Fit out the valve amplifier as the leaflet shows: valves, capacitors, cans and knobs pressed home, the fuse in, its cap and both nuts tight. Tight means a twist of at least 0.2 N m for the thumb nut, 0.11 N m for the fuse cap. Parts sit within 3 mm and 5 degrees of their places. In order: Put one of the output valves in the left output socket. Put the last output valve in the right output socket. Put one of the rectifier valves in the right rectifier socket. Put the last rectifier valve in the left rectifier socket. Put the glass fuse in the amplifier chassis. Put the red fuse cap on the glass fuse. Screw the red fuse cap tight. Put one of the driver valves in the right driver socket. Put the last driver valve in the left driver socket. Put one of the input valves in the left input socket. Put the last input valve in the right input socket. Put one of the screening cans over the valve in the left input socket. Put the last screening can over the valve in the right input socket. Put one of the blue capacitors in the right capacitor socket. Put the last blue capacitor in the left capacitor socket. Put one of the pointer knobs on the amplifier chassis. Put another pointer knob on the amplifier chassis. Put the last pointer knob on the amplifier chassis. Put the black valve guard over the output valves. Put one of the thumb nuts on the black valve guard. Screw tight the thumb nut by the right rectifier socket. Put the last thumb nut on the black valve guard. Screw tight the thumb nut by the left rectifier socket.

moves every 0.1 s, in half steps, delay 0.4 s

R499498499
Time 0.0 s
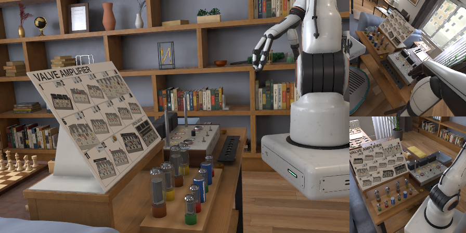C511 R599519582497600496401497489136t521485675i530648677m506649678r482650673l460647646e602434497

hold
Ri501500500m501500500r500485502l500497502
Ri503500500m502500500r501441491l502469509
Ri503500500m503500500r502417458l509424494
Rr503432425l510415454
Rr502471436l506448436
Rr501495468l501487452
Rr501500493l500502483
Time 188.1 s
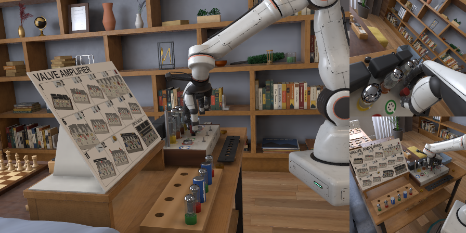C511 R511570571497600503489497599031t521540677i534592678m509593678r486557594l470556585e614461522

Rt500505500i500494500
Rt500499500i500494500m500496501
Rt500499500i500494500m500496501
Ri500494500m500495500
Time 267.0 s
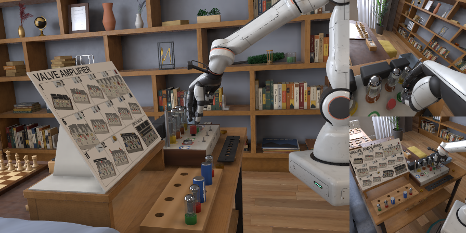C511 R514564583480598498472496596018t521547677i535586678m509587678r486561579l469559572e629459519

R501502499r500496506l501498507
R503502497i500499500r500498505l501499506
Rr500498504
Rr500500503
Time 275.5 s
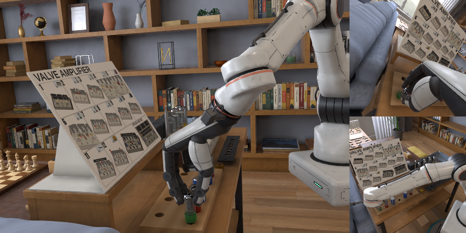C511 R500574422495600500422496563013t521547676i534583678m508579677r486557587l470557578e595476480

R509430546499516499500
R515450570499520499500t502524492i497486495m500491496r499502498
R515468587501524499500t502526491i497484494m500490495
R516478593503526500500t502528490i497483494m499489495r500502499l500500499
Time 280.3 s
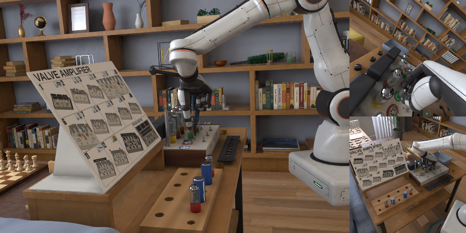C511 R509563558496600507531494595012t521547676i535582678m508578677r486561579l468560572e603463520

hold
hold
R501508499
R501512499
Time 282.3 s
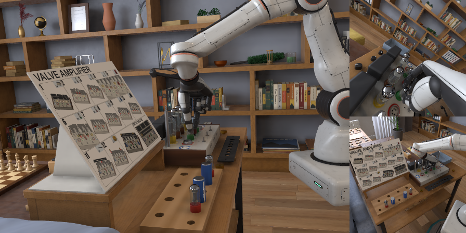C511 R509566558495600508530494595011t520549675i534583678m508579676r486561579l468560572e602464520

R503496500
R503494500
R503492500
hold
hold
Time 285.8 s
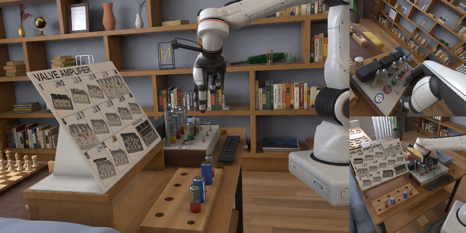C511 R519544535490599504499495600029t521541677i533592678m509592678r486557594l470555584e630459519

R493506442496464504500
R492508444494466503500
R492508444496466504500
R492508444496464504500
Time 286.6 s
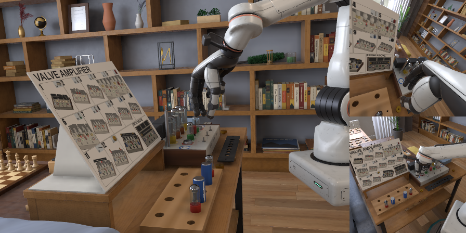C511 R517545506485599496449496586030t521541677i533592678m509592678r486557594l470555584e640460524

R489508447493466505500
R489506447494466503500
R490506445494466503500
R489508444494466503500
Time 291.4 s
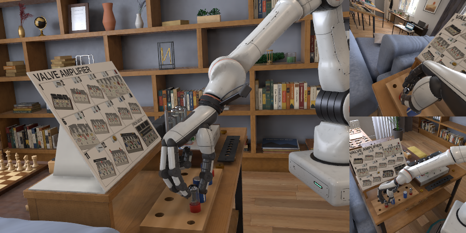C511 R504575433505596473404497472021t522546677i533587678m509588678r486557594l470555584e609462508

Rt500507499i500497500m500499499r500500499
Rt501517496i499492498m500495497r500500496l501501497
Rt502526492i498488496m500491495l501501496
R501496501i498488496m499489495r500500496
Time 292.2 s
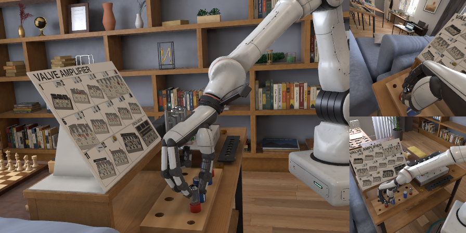C511 R504575433505596473404497472014t521548676i534584678m509583678r486557591l470556582e609462508

R502460504500508500500
R502438504500516500500t502521493i498489496r499501496l500501497
R503414506500524500500l500501497
R508412512500528500500t502524492i497488496m500489495r499501497
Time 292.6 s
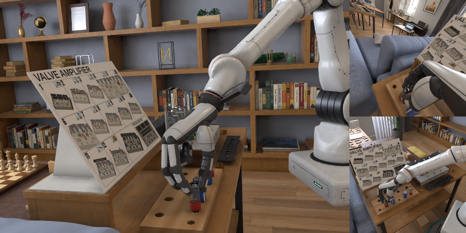C511 R504573433505596473404497472014t521548676i534584678m508582677r486557586l470557578e610462509

R510430522500534500500t503526490i497487495m500488494r500502498l500501499
R510454531501536499500t503528490i497486495m500487494
R510474536503536500500r500502499
R510486539503536500500t502527490
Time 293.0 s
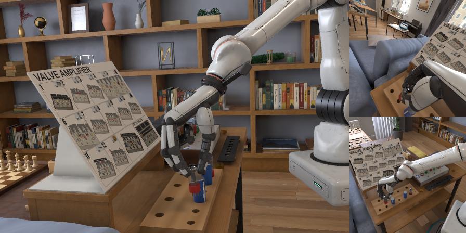C511 R504560434502596472401497483014t521548676i534583678m508582677r486558581l469559574e617461512

R512490541501536499500
R512492541501538499500
R513494542501538499500
R513494542501536499500
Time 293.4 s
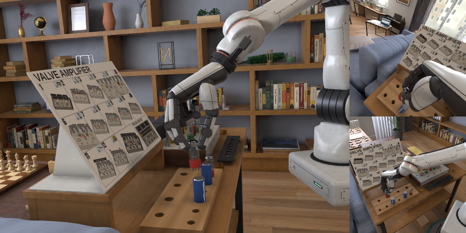C511 R505549440494596472401496510013t521548676i534584678m509582677r486560580l469560572e624460516

R512494541503536500500
R512494541504538498500
R513494539503538497500
R512492538501536499500
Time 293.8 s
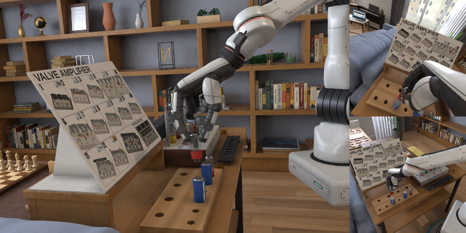C511 R506547448487596474406497535013t521548676i534584678m509582677r486561579l469560572e628459518

R512494541501536499500
R512494541501536499500
R510494539501538499500
R510494539503538497500
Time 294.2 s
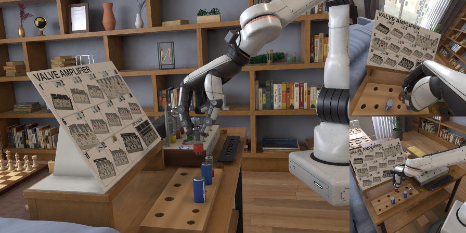C511 R509546459480596479422497562013t521548676i534584678m509582677r486561579l469560572e629459519

R510496539503536497500
R510496542501538499500
R509496541501538499500
R509496543500538497500
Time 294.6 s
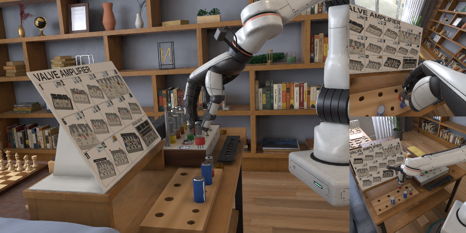C511 R511544467475596485439497579013t521548676i534584678m509582677r486561579l469560572e628460518

R506496544501538499500
R505496545501536499500
R505498545501536499500
R505496548501538499500
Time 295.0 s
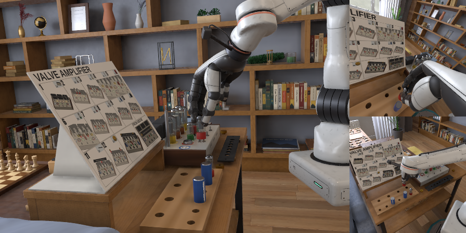C511 R513542478472596493467497595013t521548676i534584678m509582677r486561579l469560572e625460516

R504498549501538496500
R502498551500538497500
R502498551501538499500
R501498555501538499500
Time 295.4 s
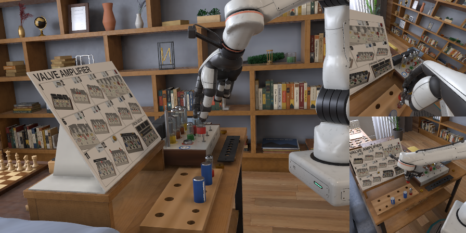C511 R514541487471596500491498600013t521548676i534584678m509582677r486561579l469560572e622460514

R500498557501538499500
R498500558501536499500
R496500561501536499500
R493500564501538499500
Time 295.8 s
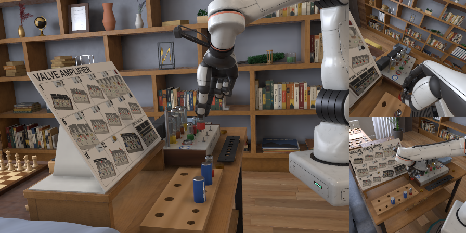C511 R516541500473596509523498597013t521548676i534584678m509582677r486561579l469560572e618460513

R493500564500538500500
R494500563501536499500
R496500564501536499500
R493502564501536501500
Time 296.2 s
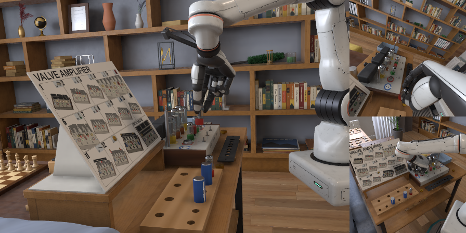C511 R516540514477596516550498587013t521548676i534584678m509582677r486561579l469560572e612461512

R493504564501536501500
R487516561501534499500
R475540561501528499500
R467558548500516500500t502526491i497485494
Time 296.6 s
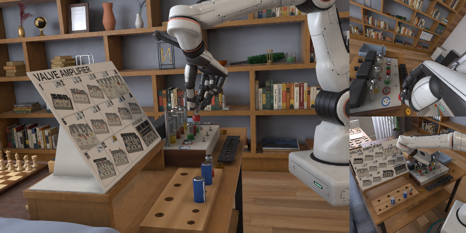C511 R515540528483596521572497569013t521548676i534584678m509582677r486561579l469560572e605463513

R472566531501506501500
R482556514
R493542505
R500524500
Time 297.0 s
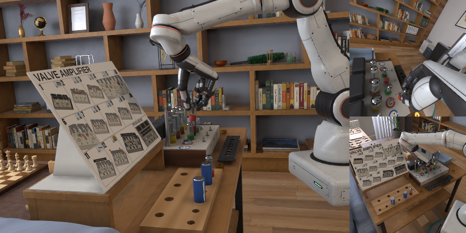C511 R513545542490596525587497548013t521548676i534584678m509582677r486561579l469560572e594467516

hold
hold
Rt502519494i498488496m499490495l500500499
Rt502517495i498489497m499491496
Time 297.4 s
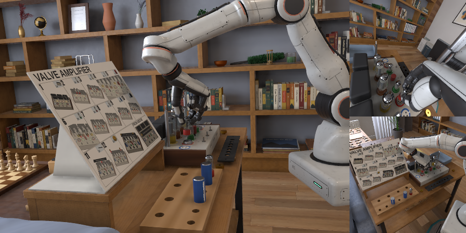C511 R508558546491596526589496545013t521548676i534583678m509582677r486561579l469560572e587470517

hold
Rl501500500
R503500500
hold
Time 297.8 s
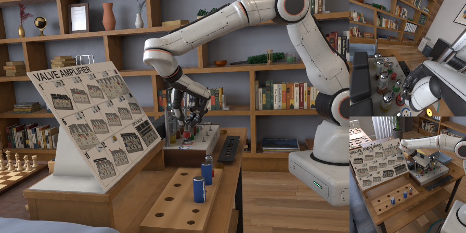C511 R508559546490596526589497546013t521548676i534583678m509582677r486561579l469560572e587470516

R503498500
hold
hold
R499500499500504494500
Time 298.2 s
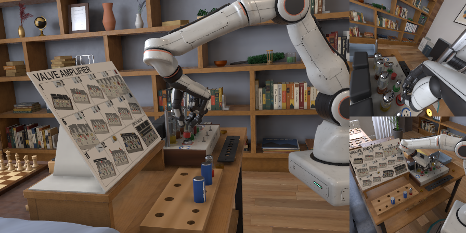C511 R508559546490596526589497546014t521548676i534583678m508582677r486561579l469560572e587470516

R496504496498508490500
R497508497498508493500t502520494i498488496m500491496
R503508500t502518494i498489496m500492496
R503506500500500500500
R501506501
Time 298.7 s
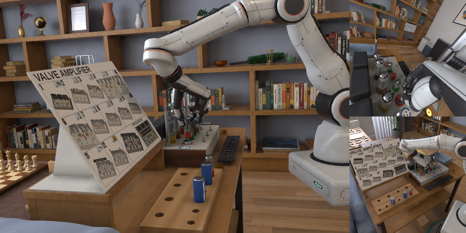C511 R508559546492596526589496545014t521548676i534583678m508582677r486561579l469560572e585471516

R501504501
R503504500
R503504500
R501504501
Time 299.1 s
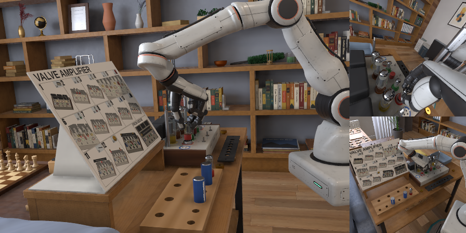C511 R508561545496597525590493542013t521547676i534583678m508582677r486561579l469560572e582473516

R501504501
R501506501
R501508501t502521493i497488495m500491496
R503508500t503524492i497486495m500490495
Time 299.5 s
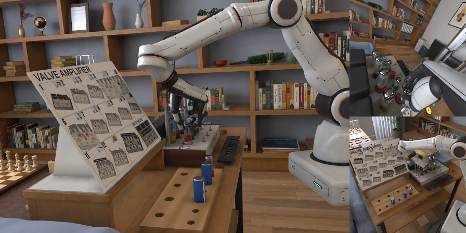C511 R508563545496597526590493542013t521547676i534583678m508581677r486561579l469560572e582473516

Rt503527490i497485494m500488494
Rt503527491
R501504501i496485494
Rt503526491
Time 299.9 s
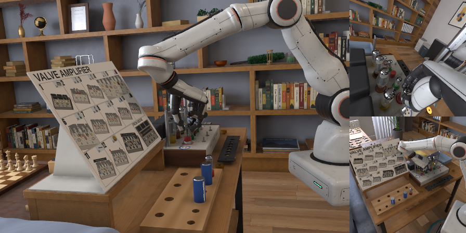C511 R508563545496597526590493542013t521547676i534583678m508581677r486561579l469560572e581473516

hold
R501508501
R502512504
R502514504
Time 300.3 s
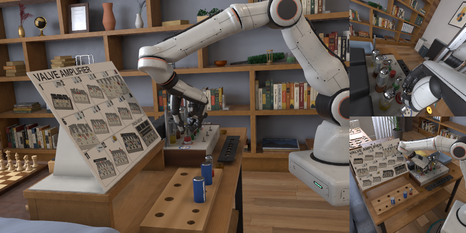C511 R508564545496597525590493542013t521548676i534583677m509582677r486561579l469560572e581473516

R501516501
R501516501
R501514501
R503518503
R503520503t503528490i497487496m499488495
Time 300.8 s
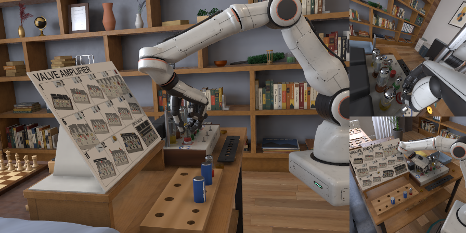C511 R508565545496597525590493542013t521548676i534583677m509582677r486561579l469560572e581474516

R503520503
hold
hold
R503514503
R503508503
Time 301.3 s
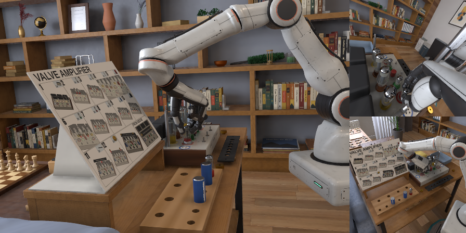C511 R508565545495597526590493542013t521548676i534583678m508582677r486561579l469560572e581474516

R504504501
R504500501
R504496501
R503494503
R503494503t503525491i498487495m500489495
Rt503526491
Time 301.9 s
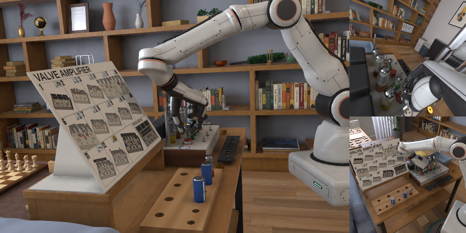C511 R508565545496597526590493542013t521548676i534583678m508582677r486561579l469560572e581474516

R503494500t503528490i497486495m500488494
hold
Rt503521493i498489496m500491496
Rt501507498i500496499m500497499
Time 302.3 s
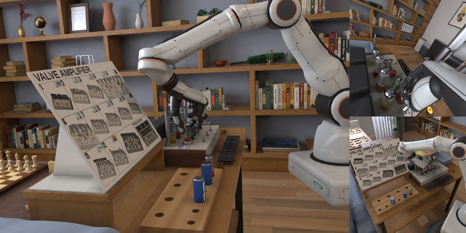C511 R508565545496597525590493542013t521548676i534583678m509582677r486561579l469560572e581474516

R501496501t500499500i501500500m500501500
Rt500499500i500501500
Rt500499500i499502500m500502500
R503498500t500498500i499502500m500503500
Rt500496500i500505500m500507500r500499502l500499502
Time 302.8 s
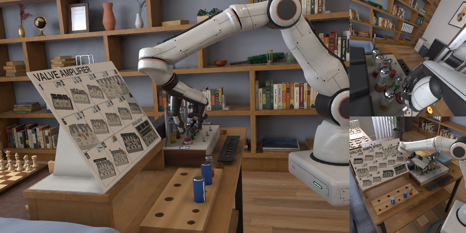C511 R508565545496597525590493542014t521548676i535584678m509582677r486561579l469560572e581474516

Rt500496500i500505500l501496504
Rt500498500i500503500r500497508l500498506
R503496500r500498506l502497506
R504480501l501499508
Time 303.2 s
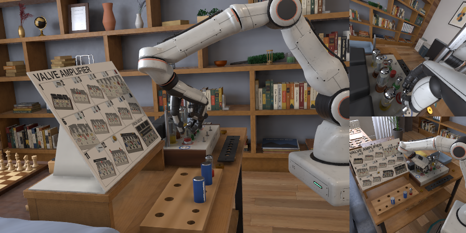C511 R508564545496597525590493542019t521545676i534586678m509585678r486561579l469560572e581473516

R507460498r500500503
R515440489499504501500r500500503
R524432476497508500500i499501499m500501500r500500503l500500502
R539446460496516502500r500500503
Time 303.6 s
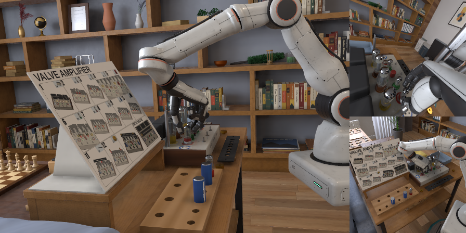C511 R508564545496597525590493542028t521542676i534591678m509590678r486558585l469557577e581473516

R550468442496522502500t501499500i500501500m500501500r500500503
R549486428494526500500m500501500
R537498420494530500500r500499502
R524510417494532500500
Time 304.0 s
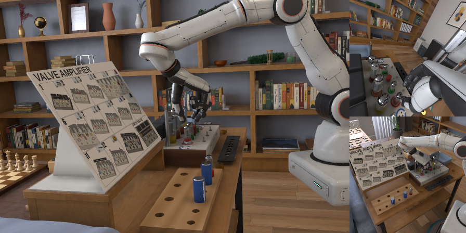C511 R510554544496597525591494541028t521542676i534591678m509591678r486558590l470555584e586470516

R512518416494532497500
R506524413494532497500
R502526415494530500500
R502530415494530500500
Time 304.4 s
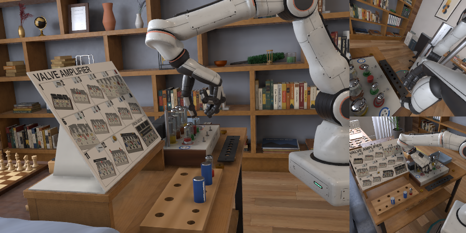C511 R521548527498598522598497522030t522541676i534592678m509592678r486557593l469555585e592468514

R502534418494528500500
R498540431494524500500
R498542449496518502500
R496536466496512502500
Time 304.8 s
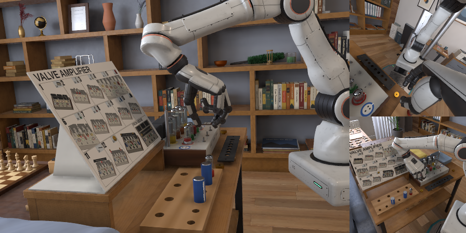C511 R523552510503598520600497501030t522541676i534592678m509592678r486557594l469555585e587471511

R498526479496506502500
R499514489496504502500
hold
hold
